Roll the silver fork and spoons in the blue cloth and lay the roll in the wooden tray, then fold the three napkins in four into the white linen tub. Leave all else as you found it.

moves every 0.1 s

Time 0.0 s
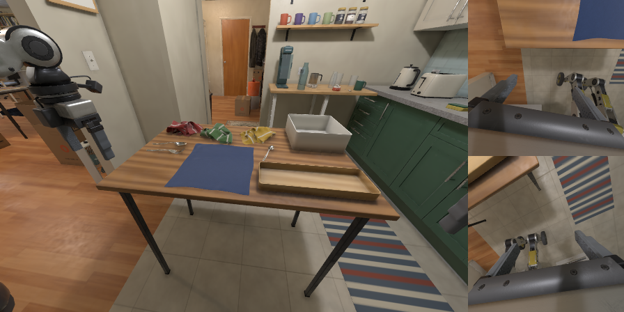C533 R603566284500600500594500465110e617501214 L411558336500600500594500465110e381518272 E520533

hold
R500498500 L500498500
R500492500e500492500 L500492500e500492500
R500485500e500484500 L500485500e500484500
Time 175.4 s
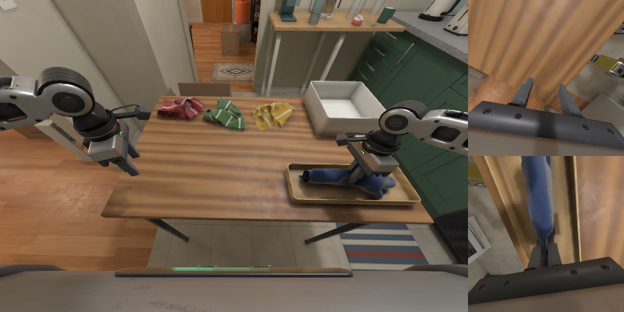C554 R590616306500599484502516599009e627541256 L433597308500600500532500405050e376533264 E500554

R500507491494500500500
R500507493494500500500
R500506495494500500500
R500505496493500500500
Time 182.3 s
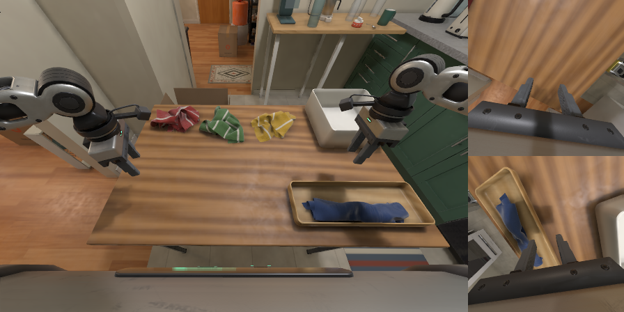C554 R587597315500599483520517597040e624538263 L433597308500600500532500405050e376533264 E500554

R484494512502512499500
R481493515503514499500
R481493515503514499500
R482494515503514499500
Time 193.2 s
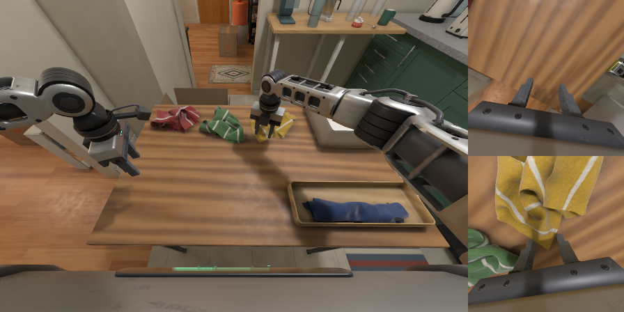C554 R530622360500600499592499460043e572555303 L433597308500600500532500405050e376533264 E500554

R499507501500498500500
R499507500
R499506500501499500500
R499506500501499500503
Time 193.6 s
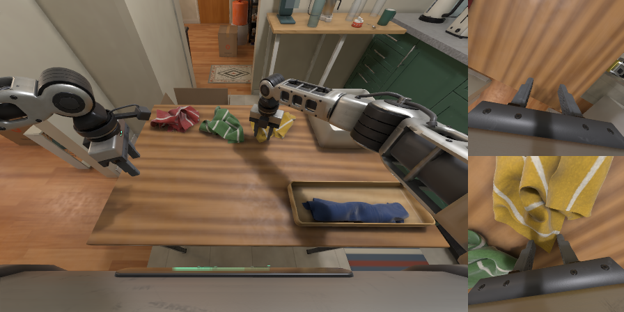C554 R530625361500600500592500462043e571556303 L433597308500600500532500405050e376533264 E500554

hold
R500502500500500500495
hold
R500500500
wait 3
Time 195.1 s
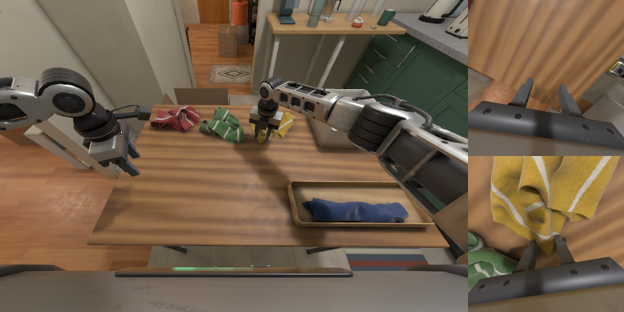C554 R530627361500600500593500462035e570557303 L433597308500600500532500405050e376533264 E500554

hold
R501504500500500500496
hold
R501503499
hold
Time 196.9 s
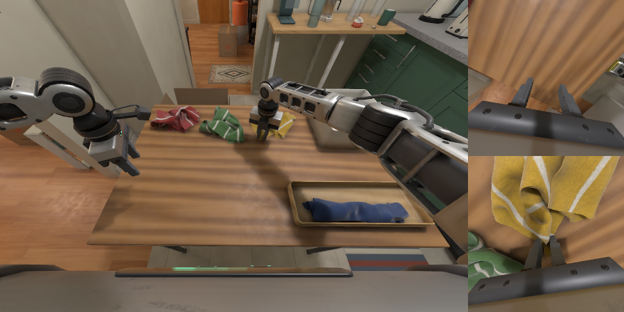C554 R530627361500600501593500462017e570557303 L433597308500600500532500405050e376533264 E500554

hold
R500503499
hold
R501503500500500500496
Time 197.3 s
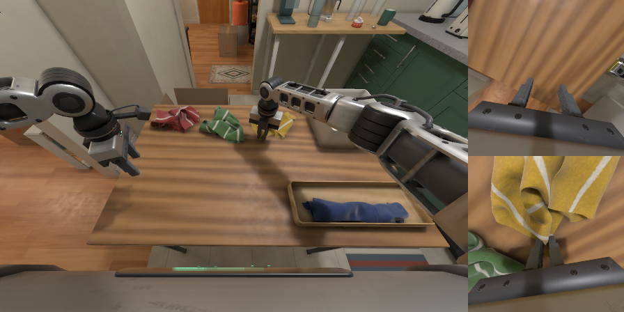C554 R530627361500600500593500462008e570557303 L433597308500600500532500405050e376533264 E500554

hold
hold
hold
R500503499499500500497
hold
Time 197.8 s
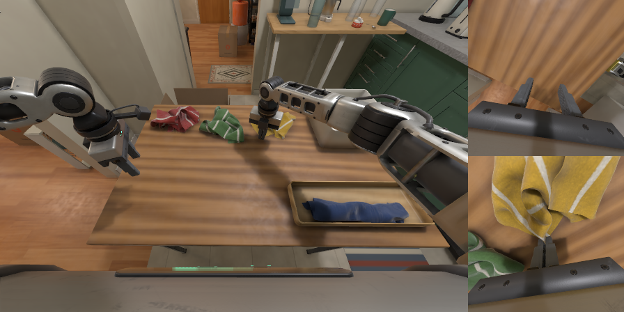C554 R530627361500600500593500463002e570557303 L433597308500600500532500405050e376533264 E500554

R500503499500500500505
hold
R501503500499501499495
hold
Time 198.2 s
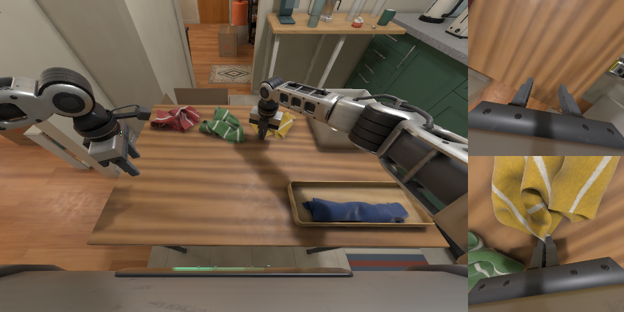C554 R530627361500600500593500462002e570557303 L433597308500600500532500405050e376533264 E500554

R501504499500500500500
R501503499
hold
hold
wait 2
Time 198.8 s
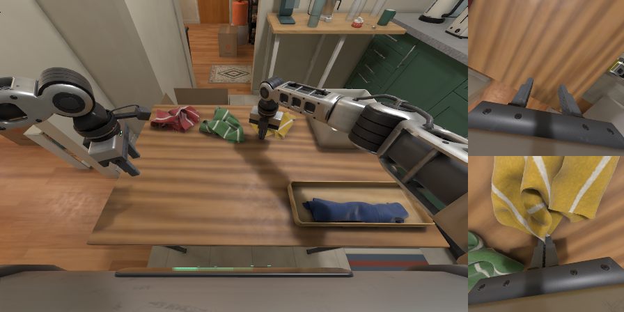C554 R530627361500600500593500462002e570557303 L433597308500600500532500405050e376533264 E500554

R501492497
R502481495
R502474495
R501474494
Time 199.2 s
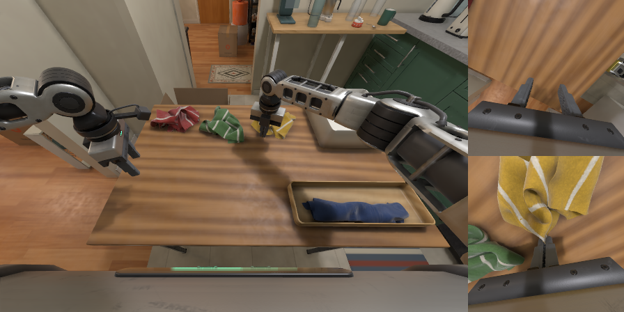C554 R530620359500600500593500462002e574555303 L433597308500600500532500405050e376533264 E500554

R501473494
R501473493499499500500
R500473493500494501500 L501500500500501499500
R499474492502489502500 L501499500500502497500
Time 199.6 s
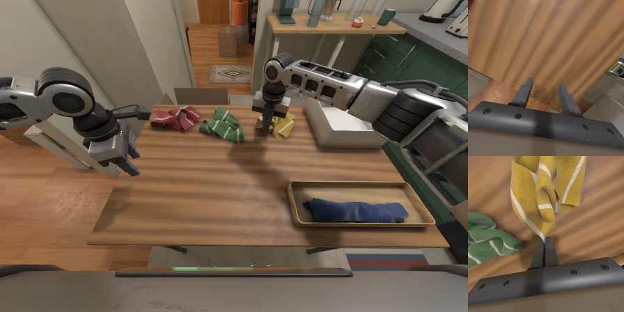C554 R530608356499600500594501466002e579550302 L433597308500600500531500405050e376533264 E500554

R499473491503487502500e516487497 L501499501500503496500
R499473490502486502500e515486497 L501498501501503497500
R498473489502486503500 L502498501501503497500
R497473489502486503500 L502497502500503497500
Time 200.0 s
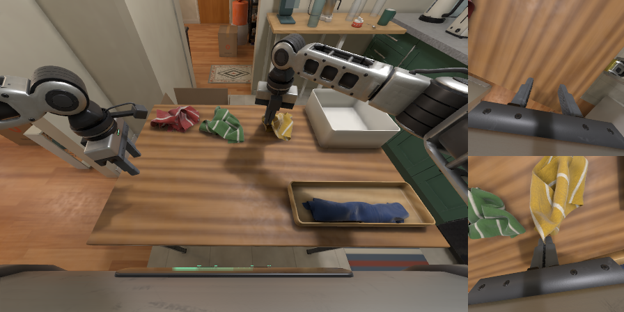C554 R530597352495600504599505485002e586545301 L434596308505600500527499404050e376533262 E500554

R498472488502486503500 L502496502500503497500
R498473488502487503500 L503496502500503496500
R497474487503487503500 L503496501501503496500
R497474487503486502500 L503496501501503497500
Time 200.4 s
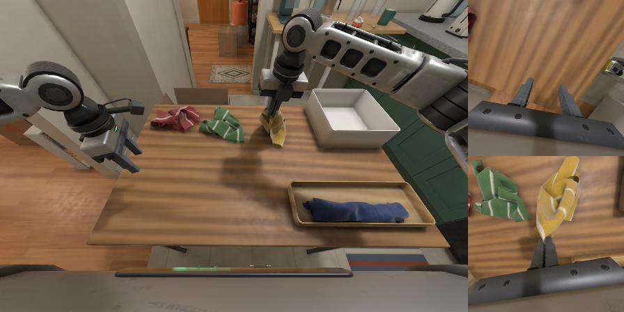C554 R529585347490599507599510506002e591541299 L435594309511599500523498403050e375533261 E500554

R497474487502486502500 L503496501500503497500
R497474488502486503500 L503496502500503497500
R496476488503486503500 L503496501500503496500
R496476488503487502500 L504496500500503496500
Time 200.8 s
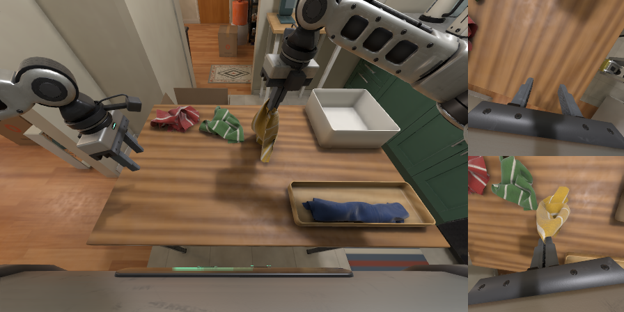C554 R527574341485598508595513527002e594538298 L436592310516599500518497402050e375533260 E500554

R496477489503488502500e506490497 L504496500501502495500
R496477490504489503500e506488497 L505496500501502494500
R495478490504489503500e505492497 L505497500501503493500
R495478490504489503500e504494498 L506497500501503493500
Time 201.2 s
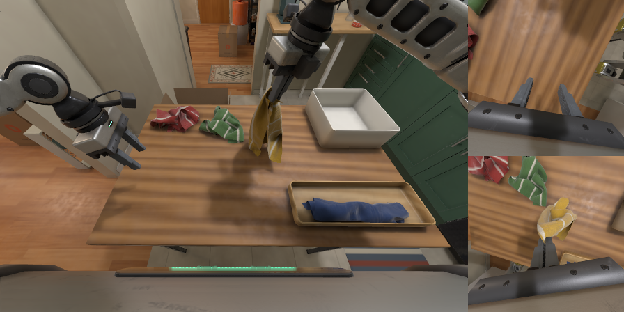C554 R525564336479597511589514544002e596534297 L438591310524597500514497401050e374533258 E500554

R494479490505489503500 L507496501501502493500
R494479490505490503500 L508496500501502492500
R493478490505490503500 L508495500501503492500
R493479490504490503500 L508496500501503493500
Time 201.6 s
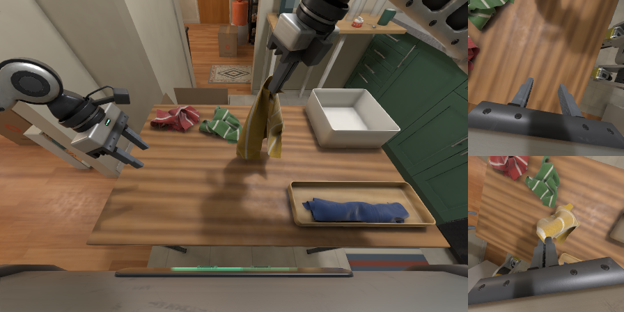C554 R523554332473595514580514558002e597531296 L441589310535594501510497400050e373533256 E500554

R493480491504489502500 L509496500502503493500
R492481491505489502500 L509496500501503493500
R491480490505489503500 L509495500501503493500
R491480490505489503500 L510495500501502493500
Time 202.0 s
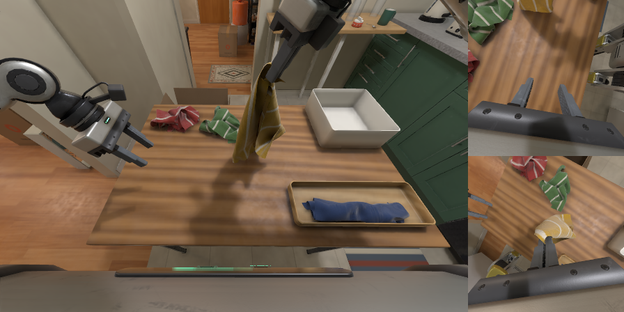C554 R519546328467593516569512571002e597528296 L445587310544590500505498400050e373533256 E500554

R491481490504489503500 L511496500501502492500
R491482490504490503500 L511496500501503492500
R491482491505490503500 L511495500501503493500
R491484491505490503500 L510495500501502493500
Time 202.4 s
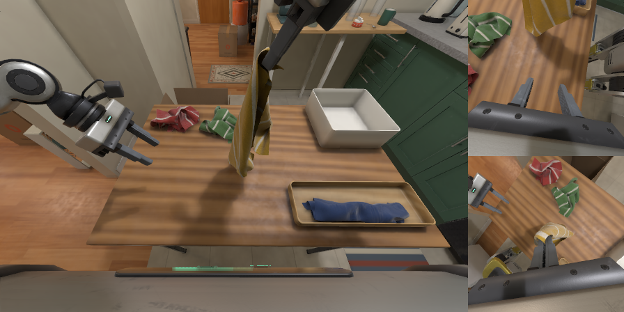C554 R515537324461590517557509582002e596526297 L450585310554584500501499400050e373534255 E500554

R494490494 L506497500
R498497498500498500500
R500500500500499500500
hold
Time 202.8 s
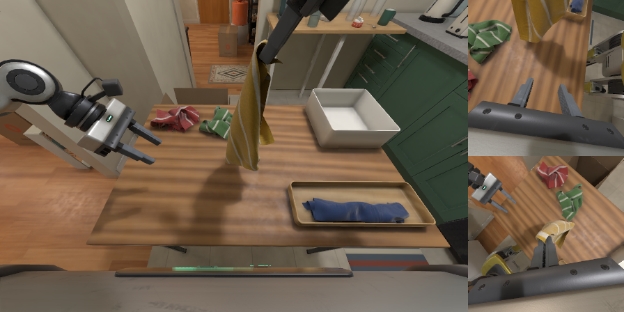C554 R514535322459590517552508585002e595525297 L451584310557582500500500400050e373534255 E500554

hold
hold
hold
hold
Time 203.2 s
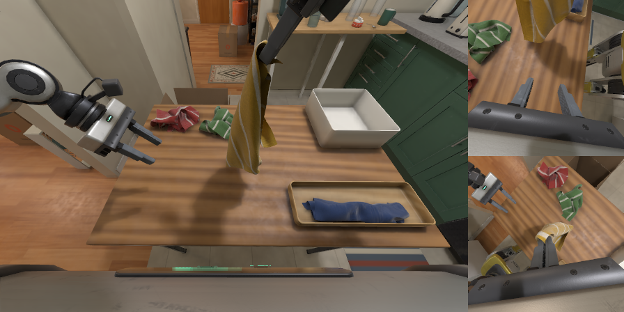C554 R514535322459589517552508585002e595525297 L451584310557582500500500400050e373534255 E500554

hold
hold
hold
hold
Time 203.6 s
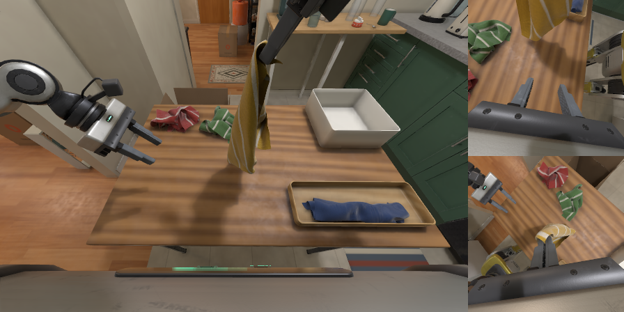C554 R514535322459589517552508585002e595525297 L451584310557582500500500400050e373534255 E500554

hold
hold
hold
hold
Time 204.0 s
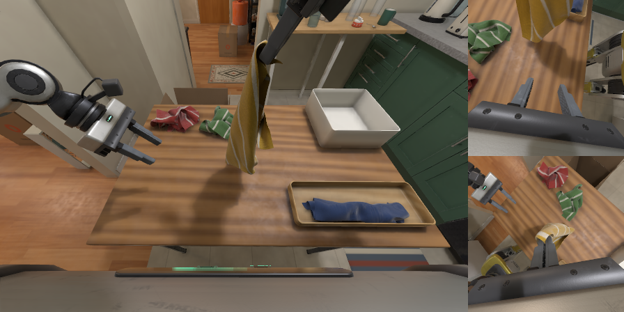C554 R514535322459589517552508585002e595525297 L451584310557582500500500400050e373534255 E500554

hold
hold
hold
hold
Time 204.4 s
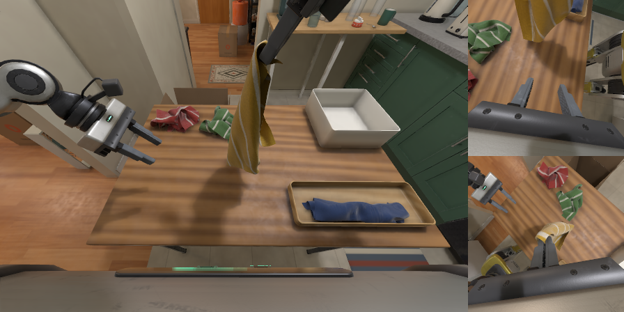C554 R514535322459589517552508585002e595525297 L451584310557582500500500400050e373534255 E500554

hold
hold
hold
hold
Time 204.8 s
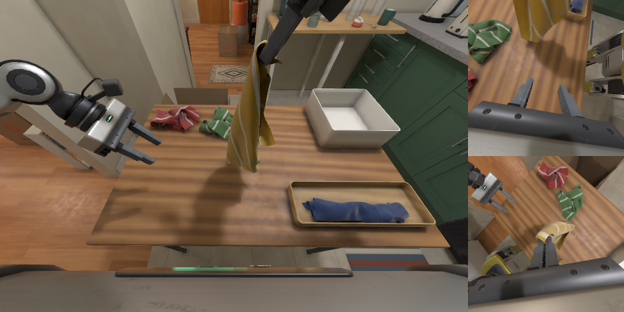C554 R514535322459589517552508585002e595525297 L451584310557582500500500400050e373534255 E500554

hold
hold
hold
hold
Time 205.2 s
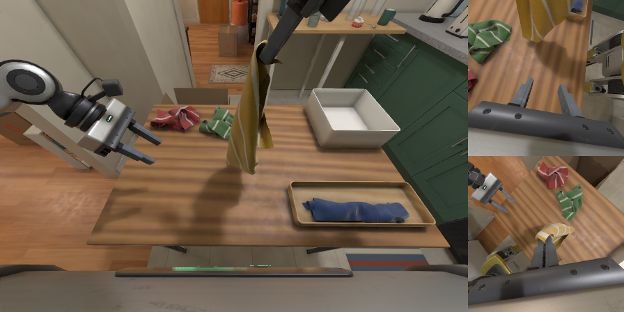C554 R514535322459589517552508585002e595525297 L451584310557582500500500400050e373534255 E500554

hold
hold
hold
hold
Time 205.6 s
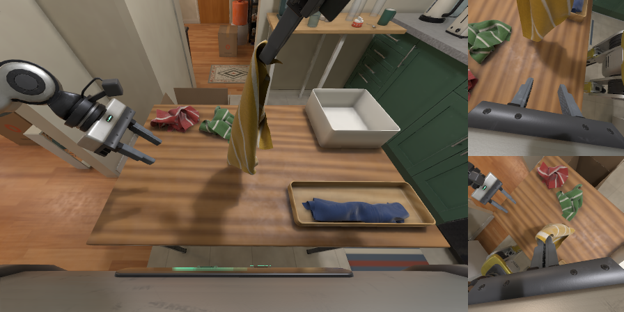C554 R514535322459589517552508585002e595525297 L451584310557582500500500400050e373534255 E500554

hold
hold
hold
hold
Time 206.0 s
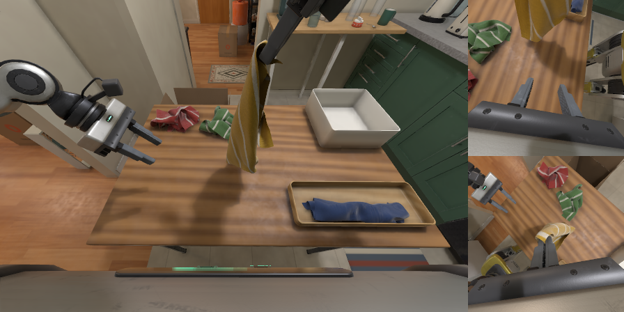C554 R514535322459589517552508585002e595525297 L451584310557582500500500400050e373534255 E500554

hold
hold
hold
hold
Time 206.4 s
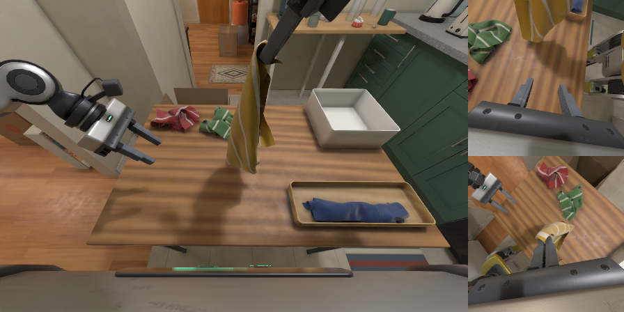C554 R514535322459589517552508585002e595525297 L451584310557582500500500400050e373534255 E500554

hold
hold
hold
R500492502498505497500
R500484503495511494500
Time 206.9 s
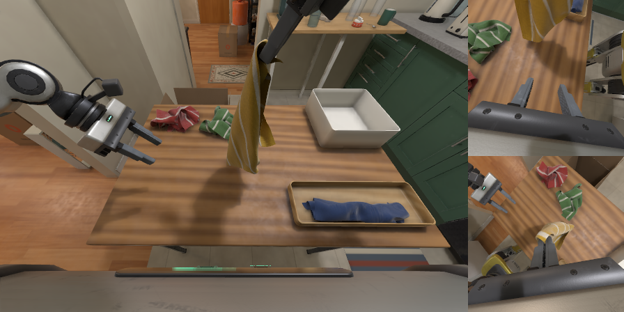C554 R514534323460590517555508583002e594524297 L451584310557582500500500400050e373534255 E500554

R499480503494513492500e484472504 L500500500
R499481503495513492500e485469501
R500482502495513493500e486468498
R500483502495513493500e487470496
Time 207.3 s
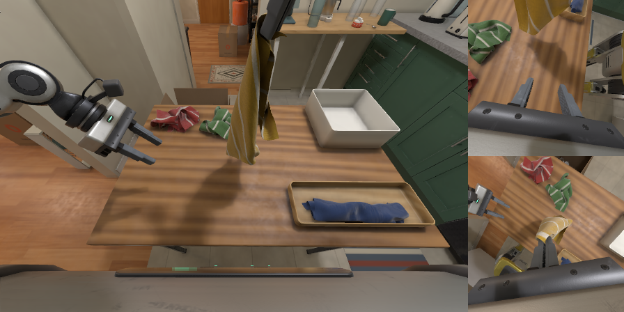C554 R514526324474595515571508570002e587511298 L451585310557582500500500400050e373534255 E500554

R500485502495512493500e487470494
R500487501494512493500e486471493
R500490501494513493500e486474493
R500493501495513493500e486477493
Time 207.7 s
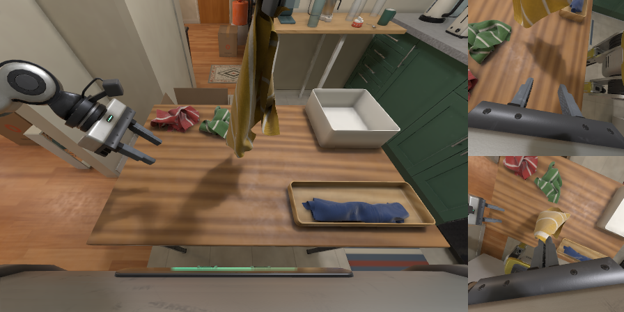C554 R514520324487599511583505555002e581499296 L451584310557582500500500400050e373534255 E500554

R500496500496514496500e491481492
R499497500498515498500e495483491
R499498501499515499500e496485492
R498498500498515500500
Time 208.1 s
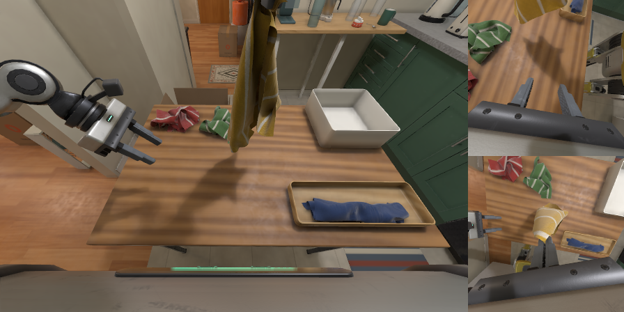C554 R514519325494599508593503536002e578491292 L451584310557582500500500400050e373534255 E500554

R498498500498515500500
R499498501499515500500
R499498500499515500500
R499499500498515500500e495494497
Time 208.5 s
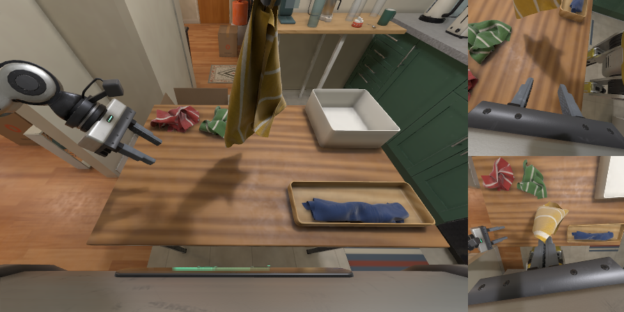C554 R513518325495600507599504514002e576490291 L451585310557582500500500400050e373534255 E500554

R499499500498515499500
R498498500498515499500
R499499500498514500500
R499499500499514500500
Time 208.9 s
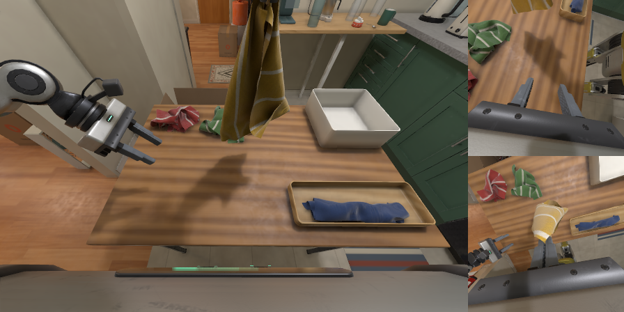C554 R512517325497600505600503492002e574487291 L451584310557582500500500400050e373534255 E500554

R499499500499515500500
R499499500498515499500
R499499500498515499500
R499499500499515500500
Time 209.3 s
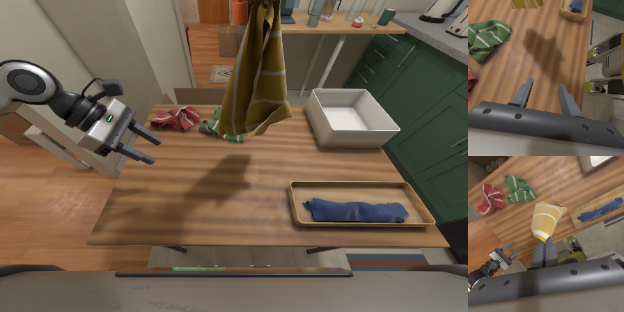C554 R512517325499600503595502469002e572486290 L451584310557582500500500400050e373534255 E500554

R499500499499515500500
R499500499498515500500e496495497
R499500500498515499500
R499499500498514499500
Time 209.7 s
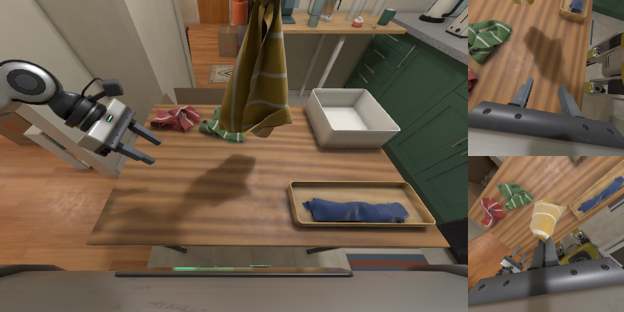C554 R512517324500600501586500449002e571485289 L451584310557582500500500400050e373534255 E500554

R500500500499509500500
R500500500
hold
hold
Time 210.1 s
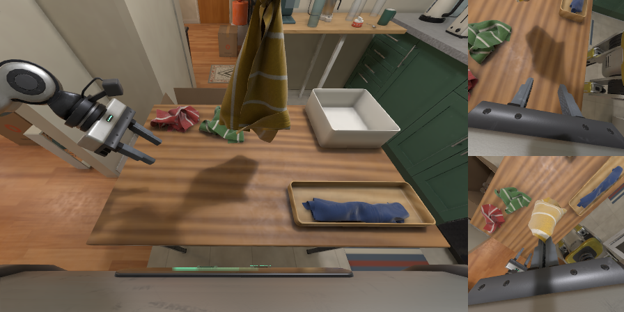C554 R511517324500600500581500442002e570484289 L451584310557582500500500400050e373534255 E500554

hold
hold
hold
hold
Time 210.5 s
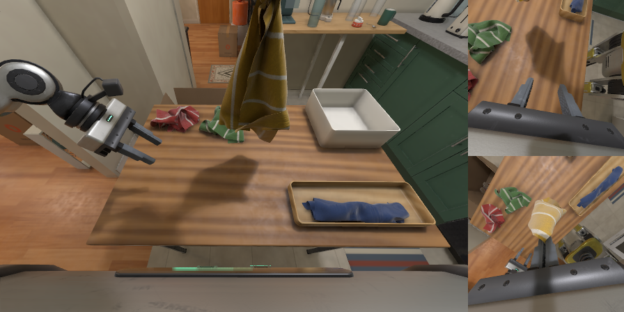C554 R511517324500600500582500442002e570484289 L451584310557582500500500400050e373534255 E500554

hold
hold
hold
hold
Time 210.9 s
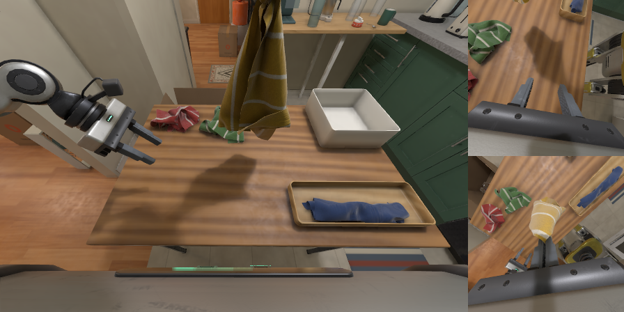C554 R511517324500600500582500442002e570484289 L451584310557582500500500400050e373534255 E500554

hold
hold
hold
hold
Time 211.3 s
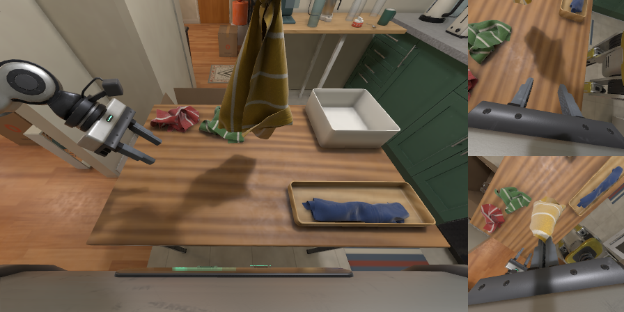C554 R511517324500600500582500442002e570484289 L451584310557582500500500400050e373534255 E500554

hold
hold
hold
hold
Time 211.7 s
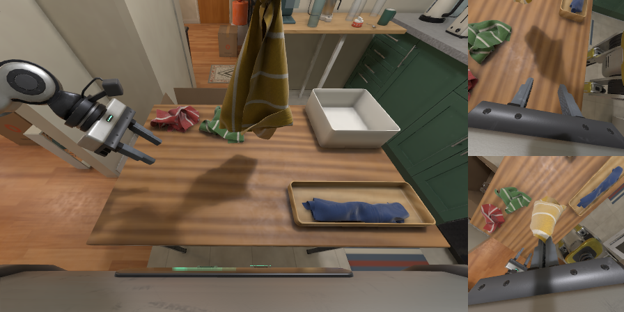C554 R511517324500600500582500442002e570484289 L451584310557582500500500400050e373534255 E500554

hold
hold
hold
hold
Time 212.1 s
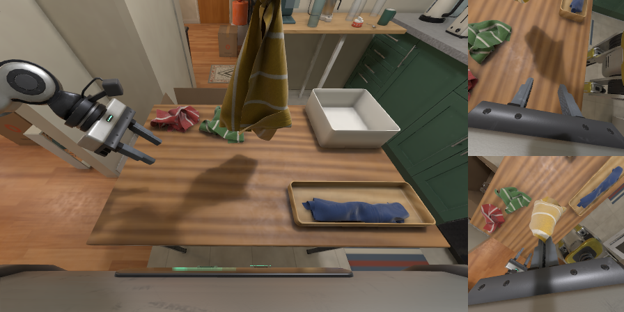C554 R511517324500600500582500442002e570484289 L451584310557582500500500400050e373534255 E500554

hold
hold
hold
hold
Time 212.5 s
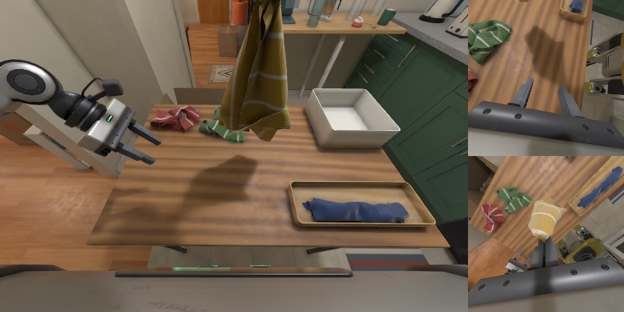C554 R511517324500600500582500442002e570484289 L451584310557582500500500400050e373534255 E500554

hold
hold
hold
hold
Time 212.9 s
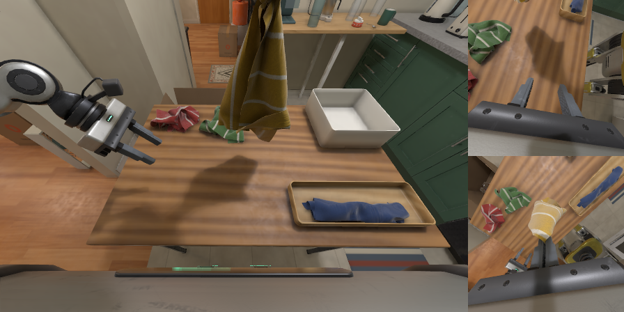C554 R511517324500600500582500442002e570484289 L451584310557582500500500400050e373534255 E500554

hold
hold
hold
hold
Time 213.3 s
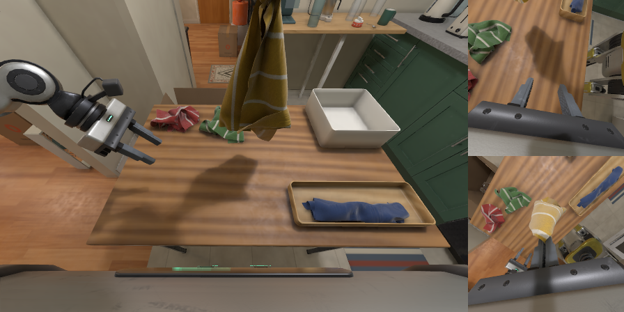C554 R511517324500600500582500442002e570484289 L451584310557582500500500400050e373534255 E500554

hold
hold
hold
hold
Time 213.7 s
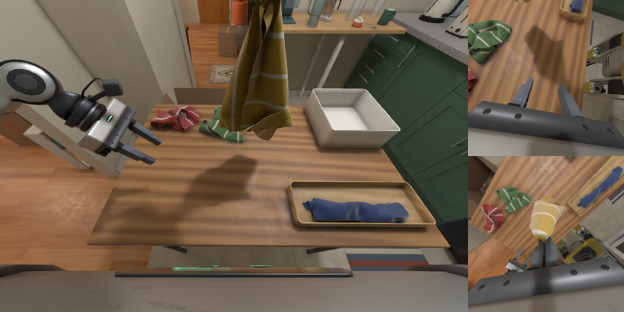C554 R511517324500600500582500442002e570484289 L451584310557582500500500400050e373534255 E500554

hold
hold
hold
R500501501500503500500 L504500501504501496500
R500502502500506500500 L508500503508502493500
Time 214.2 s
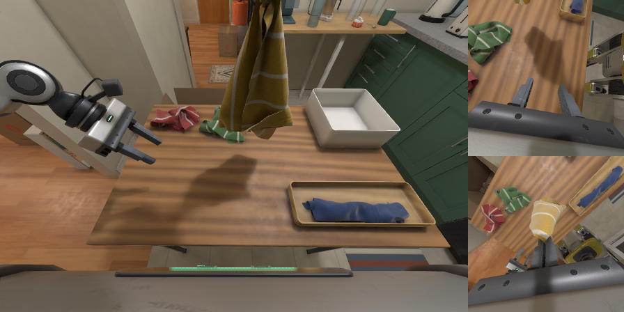C554 R511517325500600500581500441002e570484289 L452584310559581501500502400050e373534255 E500554

R501503502500508500500 L510499504509502491500
R501503502500508500500 L510499505509501491500
R501502502500508500500 L510499504510501491500
R501502502500507500500 L509499504510501491500
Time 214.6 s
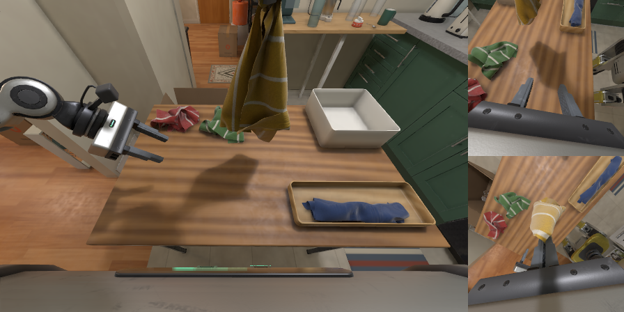C554 R512518326500600500573500432002e570484289 L456584312569571510499516401050e372535251 E500554

R501502502500507500500 L509499504509501491500
R501503503500508500500 L509499504509501491500
R501503503500508500500 L509499504509501491500
R501502503500507500500 L509498503509501491500
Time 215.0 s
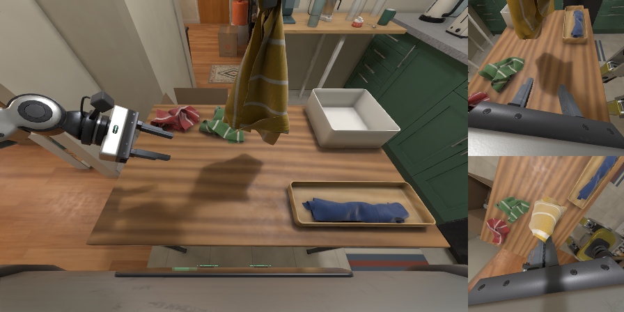C554 R512519327500600500565500424002e570485289 L460584314578560518500529404050e372536250 E500554

R501502502500507500500 L510498503509501491500
R501503502500508500500 L509498503509501492500
R501503503500508500500 L509498504509501492500
R500502503500507500500 L509498504509501491500
